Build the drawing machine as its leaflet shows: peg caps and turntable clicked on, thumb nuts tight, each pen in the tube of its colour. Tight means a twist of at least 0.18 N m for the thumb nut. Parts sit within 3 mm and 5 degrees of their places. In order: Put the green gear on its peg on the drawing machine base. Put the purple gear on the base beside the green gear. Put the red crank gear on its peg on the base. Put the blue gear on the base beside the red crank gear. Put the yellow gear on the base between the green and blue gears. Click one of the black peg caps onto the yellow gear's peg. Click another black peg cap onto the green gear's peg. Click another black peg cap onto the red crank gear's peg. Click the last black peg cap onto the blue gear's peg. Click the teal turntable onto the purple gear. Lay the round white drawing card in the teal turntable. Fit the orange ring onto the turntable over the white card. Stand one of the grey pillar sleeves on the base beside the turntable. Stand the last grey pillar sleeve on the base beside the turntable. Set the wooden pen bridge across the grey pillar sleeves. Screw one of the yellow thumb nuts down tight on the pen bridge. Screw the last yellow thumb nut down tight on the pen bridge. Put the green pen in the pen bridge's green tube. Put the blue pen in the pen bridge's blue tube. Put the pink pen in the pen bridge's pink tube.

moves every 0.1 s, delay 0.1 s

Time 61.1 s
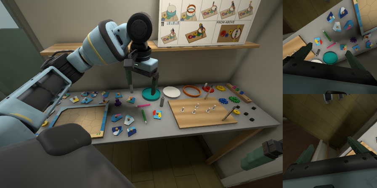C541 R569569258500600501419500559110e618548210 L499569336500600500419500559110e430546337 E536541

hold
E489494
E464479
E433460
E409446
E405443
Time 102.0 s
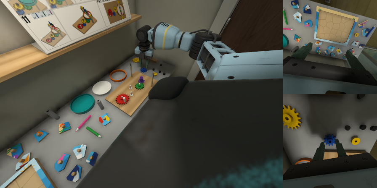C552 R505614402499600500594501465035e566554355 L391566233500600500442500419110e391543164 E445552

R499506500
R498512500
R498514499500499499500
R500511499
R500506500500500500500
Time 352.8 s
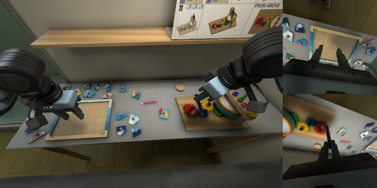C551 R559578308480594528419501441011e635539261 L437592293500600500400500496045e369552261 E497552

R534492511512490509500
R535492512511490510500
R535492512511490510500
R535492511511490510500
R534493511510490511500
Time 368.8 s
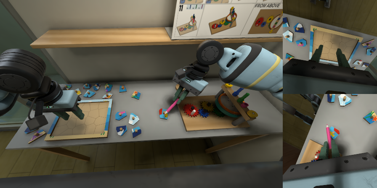C551 R541593313477595480430499572011e616554282 L437592293500600500400500496045e369552261 E497552

R520483487508485492500
R520483488509485492500
R519483488509486493500
R519482488509486494500
R519483489509486494500
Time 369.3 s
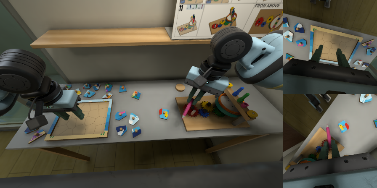C551 R553582305496600495412499547011e622547278 L437592293500600500400500496045e369552261 E497552

R520485492510485494500e514488487
R522487495510485495500e516488483
R526490498510486496500
R527492501510486497500
R528494502511486497500
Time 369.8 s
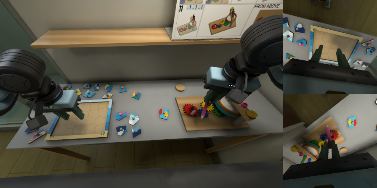C551 R566577303503599515402500521011e631542268 L437592293500600500400500496045e369552261 E497552

R528494503511486498500
R527494504511486498500
R527494504511486499500
R527494504512485500500
R527494503512485500500
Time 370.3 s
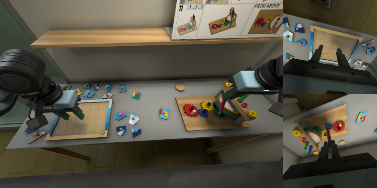C551 R581574305499593536400501494011e642541246 L437592293500600500400500496045e369552261 E497552

R526494503512486501500
R526493503511486502500
R526493503511485502500
R526493502511485503500
R525494502511486504500e499499454
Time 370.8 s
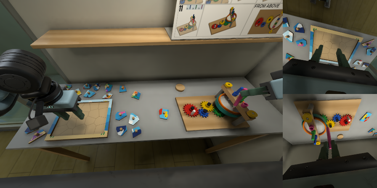C551 R595570306483583553405501468011e646538217 L437592293500600500400500496045e369552261 E497552

R525494502511486504500
R525494502511485505500
R523495501510486505500
R518498501508489504500
R512503501505493502500
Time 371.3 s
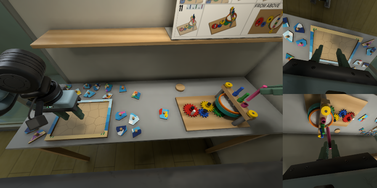C551 R606567307464572560415501448011e644539201 L437591293500600500400500496045e369552261 E497552

R506503500502496501500
R502501500
R500500500500500500500
hold
R500501500
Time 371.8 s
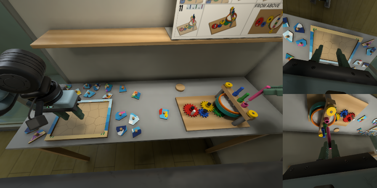C551 R607568307462570560417502445011e644539199 L437592293500600500400500496045e369552261 E497552

R499503500497500499500
R499505501495500498500
R498505502494500497500
R498505502495500496500
R498505502495500496500
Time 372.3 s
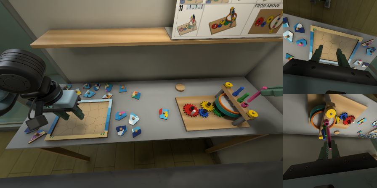C551 R607570308465576555417501445011e645538204 L437592293500600500400500496045e369552261 E497552

R498505502495500497500
R498505502496500498500
R499505502496500498500
R499505502497500498500
R500504501498500498500
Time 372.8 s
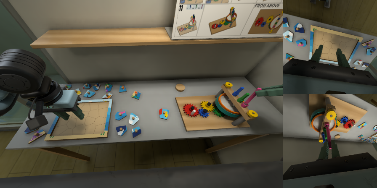C551 R606573309468582548417500445011e646538209 L437592293500600500400500496045e369552261 E497552

R500503500
R500502500
hold
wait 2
R500502500
R501503499501500501500
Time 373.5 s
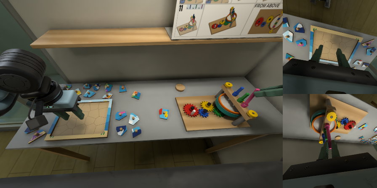C551 R606574309469582548417501445011e646538210 L437592293500600500400500496045e369552261 E497552

R500503499
R500504499
R500504501
R500505502
hold
